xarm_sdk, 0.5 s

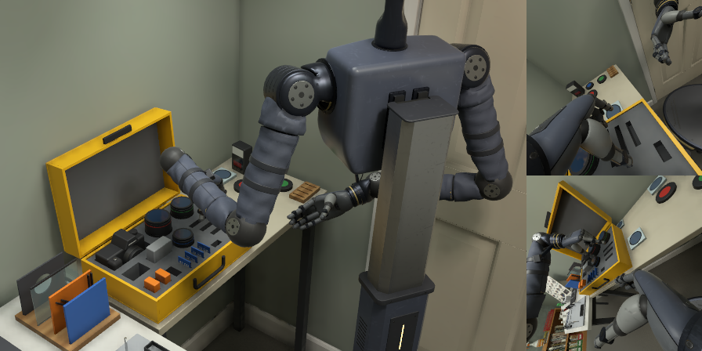R 175 112 161, -51 86 -9, 78 42 -46, 96, tips 15 -12 123, 21 106 124, 4 106 125, -13 107 122, -28 104 102. L 327 329 141, -10 -9 -99, -53 85 -3, 63, tips 15 6 125, 15 -100 126, 6 -43 74, -10 -40 66, -21 -39 60. Base. Camera -1264 837 1290, 79 -32 -53, -36 -93 3
right.set_servo_cartesian([174.5, 112.3, 161.1, -100.8, -61.9, 40.1])
right.set_gripper_position(850)
right.move_thumb(15.0, -12.0, 123.1)
right.move_index(21.1, 105.7, 124.2)
right.move_middle(4.0, 106.2, 125.3)
right.move_ring(-12.5, 106.7, 121.6)
right.move_little(-28.1, 104.4, 102.2)
left.set_servo_cartesian([327.1, 328.7, 141.2, -178.5, -7.4, -148.4])
left.set_gripper_position(554)
left.move_thumb(15.1, 6.0, 124.6)
left.move_index(15.3, -99.6, 125.7)
left.move_middle(6.2, -43.5, 74.4)
left.move_ring(-9.7, -40.1, 66.4)
left.move_little(-20.8, -39.2, 59.7)
base.move(0.0, 0.0, 0.0)

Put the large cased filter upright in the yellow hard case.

right.set_servo_cartesian([174.1, 112.4, 160.9, -100.8, -62.0, 40.1])
right.move_thumb(14.9, -11.9, 123.1)
right.move_index(21.1, 105.6, 124.3)
right.move_middle(3.9, 106.2, 125.3)
right.move_ring(-12.6, 106.7, 121.6)
left.set_servo_cartesian([427.4, 262.2, 121.7, -179.9, -15.7, -147.1])
left.set_gripper_position(557)
left.move_thumb(15.2, 6.7, 124.8)
left.move_index(15.3, -99.9, 125.8)
left.move_middle(6.2, -42.8, 74.5)
left.move_ring(-9.8, -40.5, 66.6)
left.move_little(-21.2, -39.3, 59.0)
base.move(0.0, 0.1, 0.0)
